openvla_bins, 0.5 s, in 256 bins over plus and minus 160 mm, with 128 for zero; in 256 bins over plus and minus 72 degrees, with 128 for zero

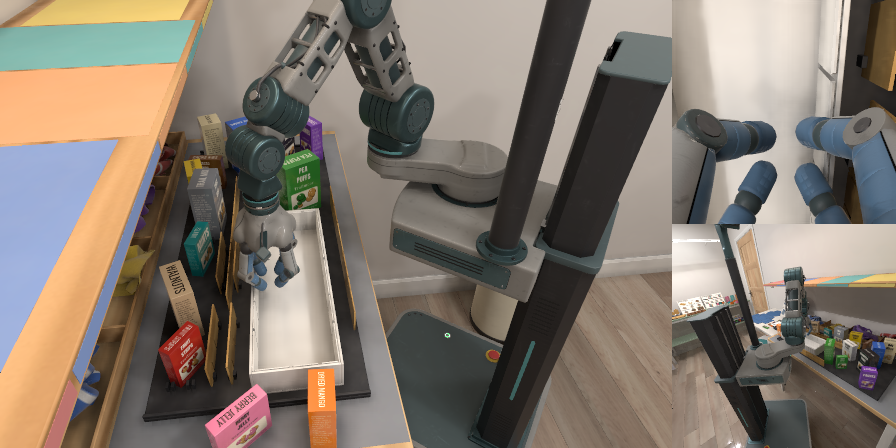R -122 94 897, 1 79 62, -78 -38 49, 28, tips 0 -21 157, 25 0 159, 0 25 158, -21 0 157. Base. Camera 704, -1 -79 -62

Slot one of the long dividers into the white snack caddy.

161 88 141 125 125 131 39 128 128 128 124 128 126 128 124 127 128 128 128 128 128 128
